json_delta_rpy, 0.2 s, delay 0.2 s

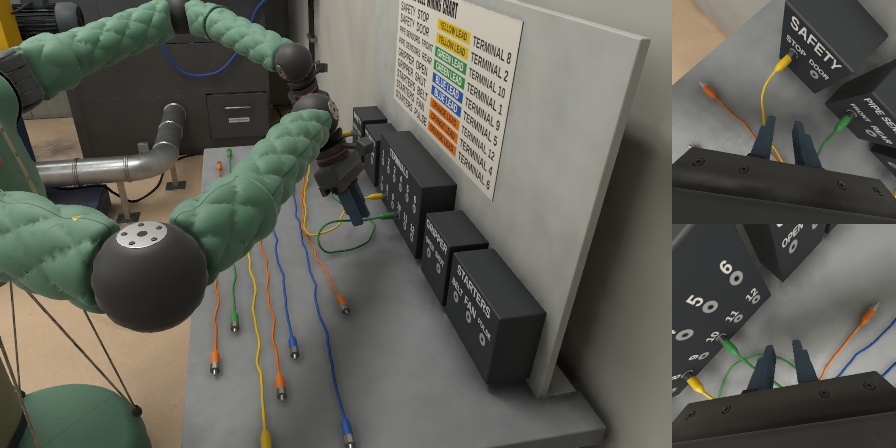R 839 -81 95, 40 -21 -89, -48 -88 -1, 25. L 795 343 118, 34 27 -90, 62 -78 0, 25. Base. Camera 716 -966 600, 7 86 -51, 100 -9 0

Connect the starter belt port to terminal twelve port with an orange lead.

{"right": {"position": {"x": -8.0, "y": -21.9, "z": -0.2}, "rotation": {"roll": 0.1, "pitch": -0.1, "yaw": -8.0}}, "left": {"position": {"x": -12.9, "y": 23.3, "z": 1.8}, "rotation": {"roll": -0.1, "pitch": -0.2, "yaw": 7.8}}}
